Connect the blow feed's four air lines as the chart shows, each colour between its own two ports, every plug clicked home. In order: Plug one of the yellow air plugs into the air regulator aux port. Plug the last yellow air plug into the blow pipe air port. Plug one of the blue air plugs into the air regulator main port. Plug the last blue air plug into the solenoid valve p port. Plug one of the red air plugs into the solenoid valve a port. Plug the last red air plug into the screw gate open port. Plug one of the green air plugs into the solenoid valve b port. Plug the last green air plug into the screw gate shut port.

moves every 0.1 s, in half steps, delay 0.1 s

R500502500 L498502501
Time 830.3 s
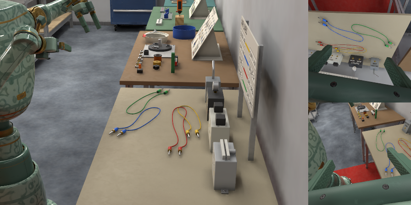C522 R408620667523541588597487481110e344650613 L429627778541588478532508594110e394607855

L495514486492506512500
L490532464480516528460
L487540442465524542460
L485536425448526550460
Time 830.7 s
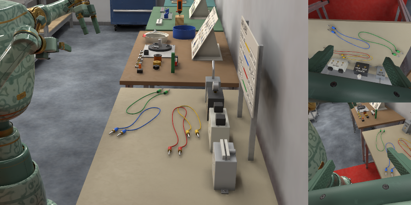C522 R408620667523541588597487481110e345650613 L428632771521590462538528588074e395612855

L490520419437522553460
L500498418430512548466
L515480417426502546500
L529468421423496546500e526604466
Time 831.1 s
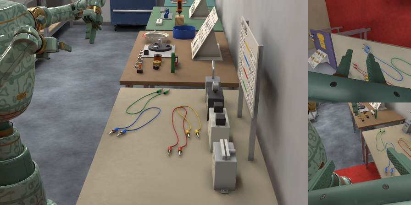C522 R408620667523541588597487481110e345650613 L428632753486561422526578557030e398622853

L543456425423490546500
L554450431425488545500
L564444436426486546500
L573440441426482549500
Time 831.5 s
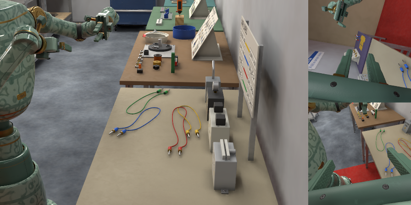C522 R408620667523541588597487481110e344650613 L439621738482504402491599505030e404651839

L584444447430480551500
L592448454434480552500
L599454458438478554500
L603464463444478554500
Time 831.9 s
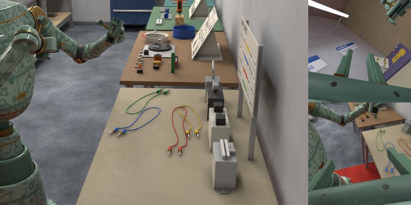C522 R408620667523541588597487481110e345650613 L459609727504454412458580456030e406671814

L607478467449476558500
L610494468456474559500
L608512469463474561500
L605530471470472563500
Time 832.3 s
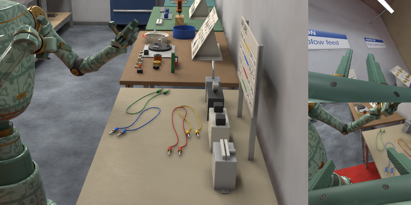C522 R408620667523541588597487481110e344650613 L483607720542438434443538427030e407677792

L596550477482472561500
L585570481492472560500
L572588488502474557500
L559602491513476555500e539462532
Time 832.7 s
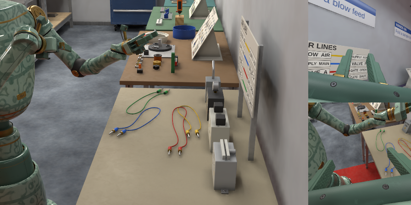C522 R408620667523541588597487481110e344650613 L502621715577460451449507414030e411674788

L543612491522480552500e539460535
L529620493531486550500e534464526
L513622494536494551500
L498622491539498551500
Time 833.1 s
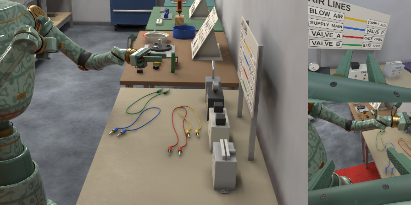C522 R408620667523541588597487481110e345650613 L509647714590502456456508410030e418667793

L482618489542504548500
L470614489544512547500
L455612491544518547500e521470506
L440606492545526545500
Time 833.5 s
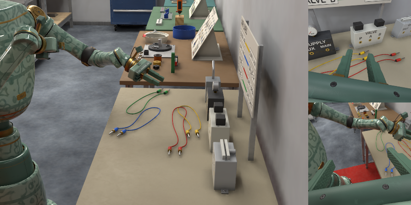C522 R408620667523540588597487481110e345650613 L503672711578547458445520419030e422661794

L427596492545534545500
L414586490541542547500
L403572492538550546500
L393558493534558545500
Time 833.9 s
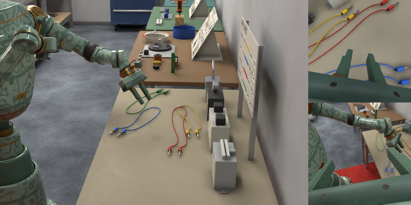C522 R408620667523540588597487481110e345650613 L485691710544581461417519447030e425657794

L394540494527560540500
L401526496519558537500
L431514497510544526500
L470504497503520513500
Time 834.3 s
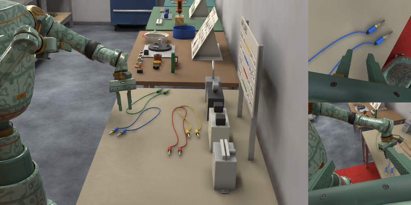C522 R408620667523540588597487481110e345650613 L465698710506593464401502487030e426655792

L493500498
hold
hold
L500482500
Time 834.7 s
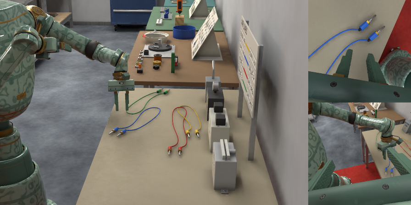C522 R408620667523540588597487481110e345650613 L464698709504593465401500489030e426655792

L500452500
L499434498
L499430498
L500450500
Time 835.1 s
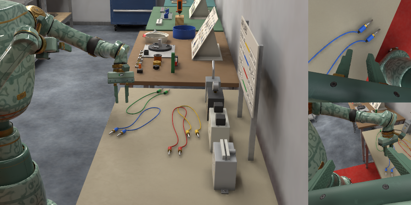C522 R408620667523540588597487481110e345650613 L464685709504593464401500488030e430648792

L500480500
R498502501 L498498501
hold
hold
hold
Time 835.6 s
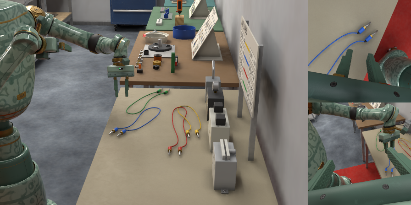C522 R408620667523540588597487481110e344650613 L464682709504593464401500488030e430647792

hold
L499504498
hold
L498502501
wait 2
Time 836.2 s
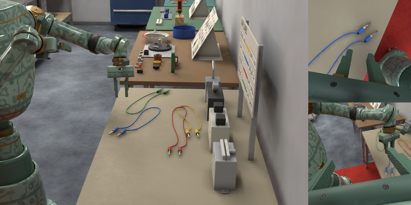C522 R408620667523540588597487481110e344650613 L464682709504593464401500488030e430647792

hold
B501500500
B503501500
B506502499
B508503499
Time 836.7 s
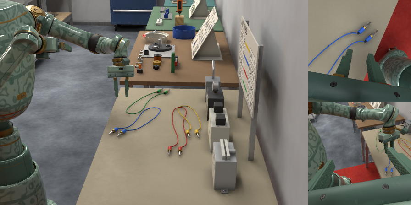C522 R408620667523540588597487481110e346650612 L465682709504593464401500489030e432647792

B510503499
B513504499
B515505498
B516505498
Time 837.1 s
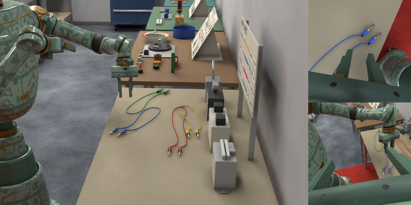C522 R413620666524540588597487480110e351650612 L470682708504593464401500489030e438647791

B518506498
B519506498
L500502500 B521507498
B522507498
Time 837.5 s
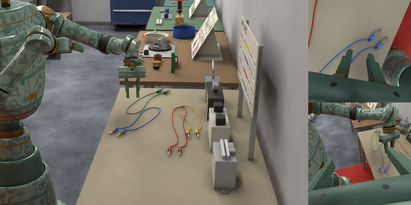C522 R421620665524541588597487480110e359650611 L478682706503593464401500490030e447647789

B524507497
B524508497
B525508497
B525508498
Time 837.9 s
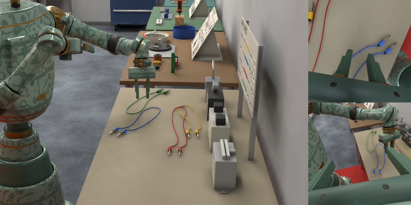C522 R432620663525540588597487479110e369650609 L489682704503593464400500490030e458647787

B526508498
B526508497
B526508497
B525508497
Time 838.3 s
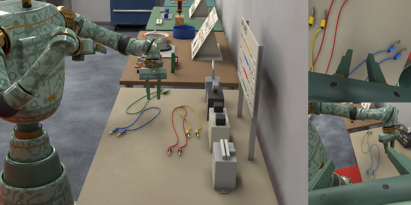C522 R443620660526540588597487478110e380650608 L501682701503593464400500491030e471647785

B525508497
B524508497
B523507498
B522507498
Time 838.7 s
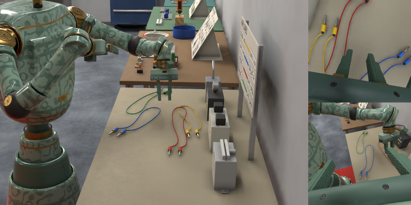C522 R454620658526541588596487477110e390650606 L512682699502593464400500492030e482647782

B520507498
B519506498
B518505498
B515505498
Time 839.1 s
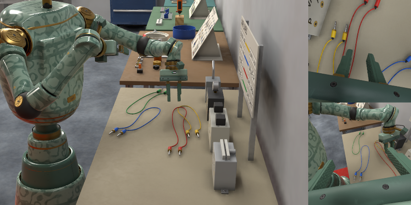C522 R463620657527541587596487477110e398650605 L521682697502593464400500493030e491647780

B513505498
B512504499
B510503499
B507502499
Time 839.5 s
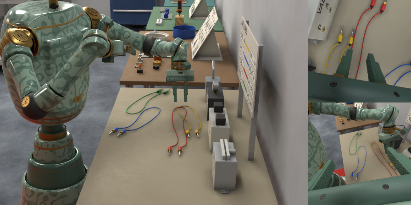C522 R468620656527541587596487476110e403650604 L527682695502593464400500493030e497647779

B505501500
hold
hold
hold
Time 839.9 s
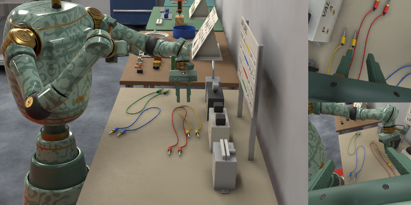C522 R470620655527541587596487476110e404650604 L528682695502593464400500493030e498647779

L506522500
L514546501
L520562498
L520568496
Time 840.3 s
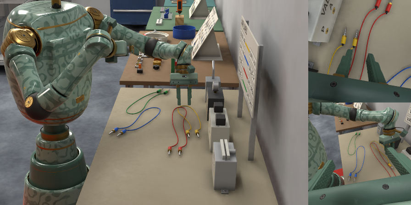C522 R470620655527541587596487476110e404650604 L531689695502593464400499493030e497651778

L513564491
L508552491
L503528495
L499512498
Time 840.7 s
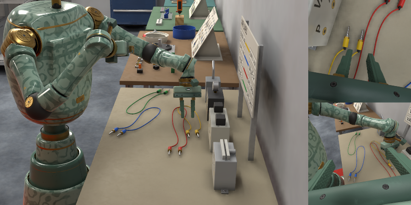C522 R470620655527541587596487476110e404650604 L533701693502593464400499493030e495655774

hold
L500500500
L502504499
L498526491
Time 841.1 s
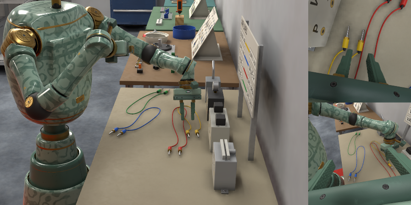C522 R470620655527541587596487476110e404650604 L533701693502593464400500493030e494655774

L495548483
L497548481
L498540486
L499530490
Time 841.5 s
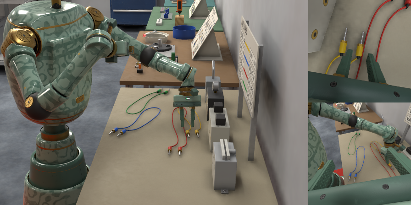C522 R470620655527541587596487476110e404650604 L533710689502593464400499493030e492658769

L499522493
L500512497
hold
hold
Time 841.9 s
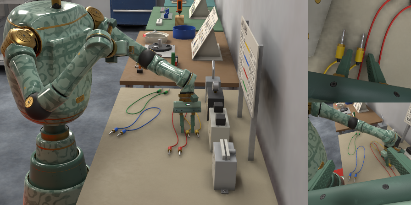C522 R470620655527541587596487476110e404650604 L533714688502593464400500493030e491659768

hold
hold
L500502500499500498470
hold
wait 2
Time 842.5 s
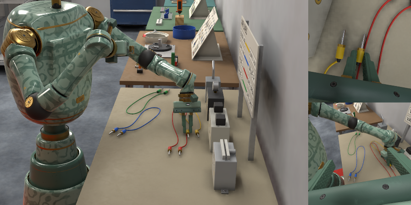C522 R470620655527540587596487476110e404650604 L533714688503593464400500493014e491659768

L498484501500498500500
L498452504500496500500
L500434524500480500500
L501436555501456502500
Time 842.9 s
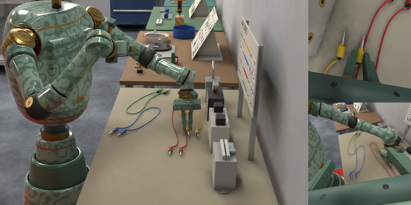C522 R470620655527540587596487476110e404650604 L533707689504593464401501489014e493657773

L500456582501440502500
L499480599500430500500
L499496605500426500500
L497504606501426502500
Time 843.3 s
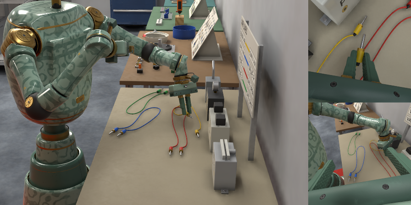C522 R470620655527540587596487476110e404650604 L533698707521593470416501445014e492655792

L497506606501424502500
L497506609501426502500
L503508609500426500500
L513516606500428500500
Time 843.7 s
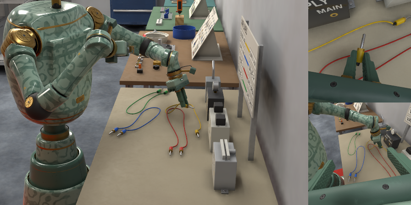C522 R470620655527540587596487476110e404650604 L532699730533593485458500409014e488653808

L528526584501444502500
L549536547501468502500
L546532519502486499500
L522516504
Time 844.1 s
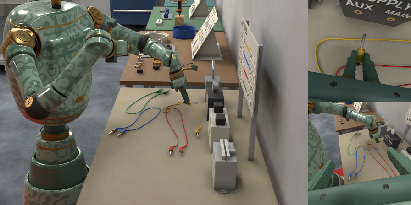C522 R470620655527541587596487476110e404650604 L540705745535594497492500400014e486653810

hold
hold
hold
L500502500
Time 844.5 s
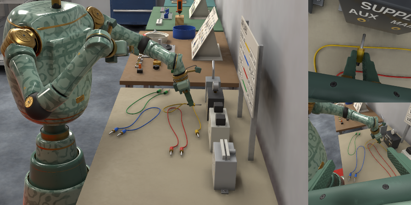C522 R470620655527541587596487476110e404650604 L541706745536593498493501400014e486653810

hold
hold
L509496508500498500500
L520492517
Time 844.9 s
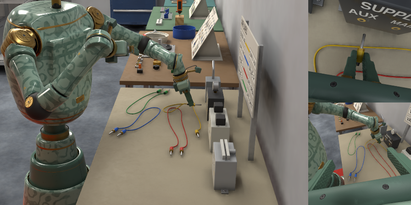C522 R470620655527540587596487476110e404650604 L542705746536593498493501400014e487653810

L523494514500498500500
L521500506
L516502500
L513500499
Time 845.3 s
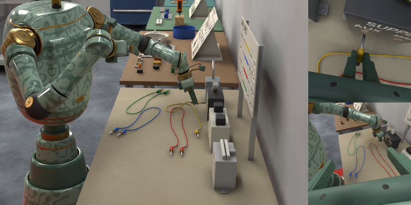C522 R470620655527541587596487476110e404650604 L547705748536593498494501400014e487652809

L513500499
L510502499500500500500
L507502499
hold
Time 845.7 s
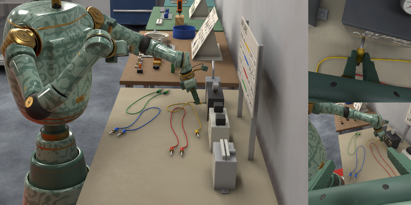C522 R470620655527541587596487476110e404650604 L549705748536593499494501400014e488652808

hold
hold
L510502499
L520502498
L524502497
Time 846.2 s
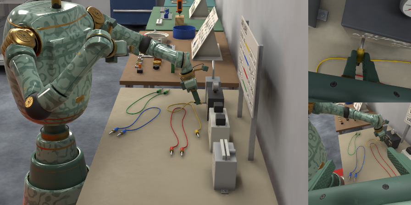C522 R470620655527541587596487476110e404650604 L550705747536593499494501400014e489652807

L526502499
L521500500
L518500500
hold
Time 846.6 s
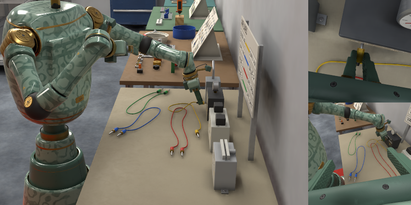C522 R469620655527540587596486476110e404650604 L552705747534594499494501400013e489652805

hold
L517500498499500498500
hold
hold
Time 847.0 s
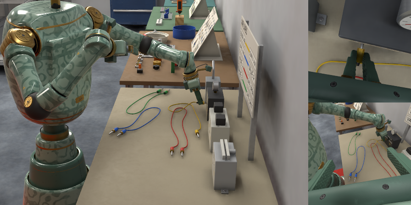C522 R469620655527540587596486476110e404650604 L552705747533594499494501400014e490652805

L518500500500498497500
hold
hold
hold
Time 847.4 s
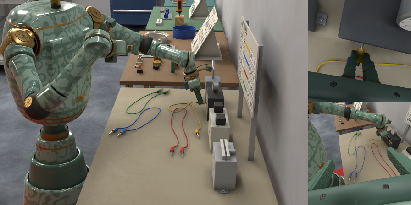C522 R469620655527540587596486476110e404650604 L552705747532595499494501400013e490652804

L520500498498500491500
L519502497498500489500
hold
hold
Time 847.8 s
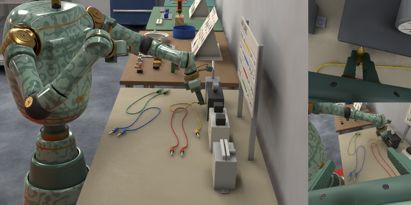C522 R470620655527541587596487476110e404650604 L554705747535594499494501400013e490652805

hold
L517500498
L524500497
hold
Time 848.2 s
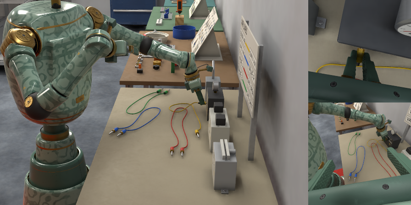C522 R469620655527540587596487476110e404650604 L555705747535594499494501400014e490652804

L516500500
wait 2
L507500499
L498500501
L497500500
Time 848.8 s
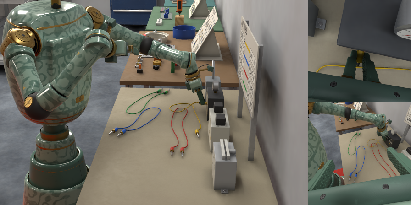C522 R470620655527541587596487476110e404650604 L555705747535593499494501400013e490652804

hold
hold
L500500500500500497517
L499494498
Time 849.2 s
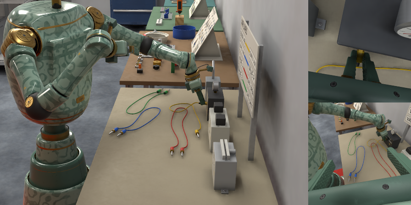C522 R470620655527541587596487476110e404650604 L555705747536593499494501400015e490652805

L489470496
L477448489499504498500
L469452458500524500500
L466470428500546500500
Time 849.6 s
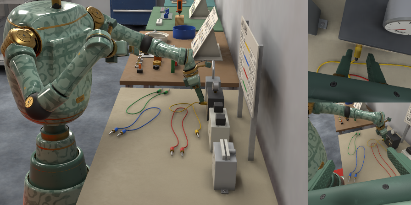C522 R470620655527540587596487476110e404650604 L552697745538593497490501400030e490650806

L469486416500562500500
L473496417500570500500
L473502417498574501500
L473504417498574501500
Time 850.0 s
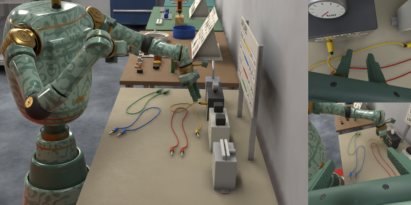C522 R470620655527541587596487476110e404650604 L545694727532593480445501416030e492651799

L473504417498574501500
L474506419499574498500
L474510422499574498500
L472518423498572501500
